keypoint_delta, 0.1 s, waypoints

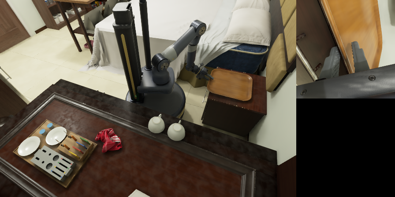R 491 983 1046, 82 43 -38, 38 -90 -19, 24. Base. Camera 996, -6 75 65, 100 8 0

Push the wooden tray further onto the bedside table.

R473482505500502502501502501 B500500500
